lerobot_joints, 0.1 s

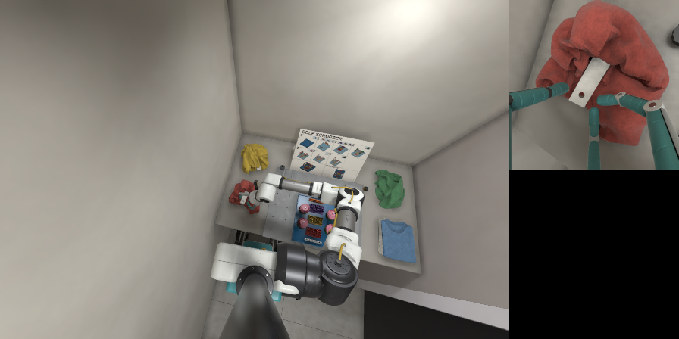R joints 54 26 -97 102 -128 55 4, 340 101 832, 7 36 -93, -18 -91 -37, 33, tips 0 -47 199, 9 6 199, -10 6 199. Torso joints 530. Base. Camera 34 4 2031, 40 7 -92, 16 -99 0
{"j1.pos": 54.5, "j2.pos": 26.2, "j3.pos": -96.6, "j4.pos": 101.8, "j5.pos": -128.4, "j6.pos": 55.2, "j7.pos": 3.7, "grip.pos": 19, "thumb_x.pos": 0.0, "thumb_y.pos": -46.7, "thumb_z.pos": 199.2, "index_x.pos": 9.1, "index_y.pos": 5.8, "index_z.pos": 199.2, "middle_x.pos": -9.7, "middle_y.pos": 5.6, "middle_z.pos": 199.2, "t1.pos": 529.9, "forward.pos": 0.0, "left.pos": 0.0, "turn_left.pos": 0.0}

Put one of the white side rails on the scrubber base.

{"j1.pos": 53.3, "j2.pos": 25.4, "j3.pos": -96.8, "j4.pos": 99.2, "j5.pos": -128.5, "j6.pos": 53.2, "j7.pos": 2.4, "grip.pos": 19, "thumb_x.pos": 0.0, "thumb_y.pos": -46.9, "thumb_z.pos": 199.2, "index_x.pos": 9.0, "index_y.pos": 5.9, "index_z.pos": 199.2, "middle_x.pos": -9.6, "middle_y.pos": 5.6, "middle_z.pos": 199.3, "t1.pos": 529.9, "forward.pos": 0.0, "left.pos": -0.1, "turn_left.pos": 0.0}
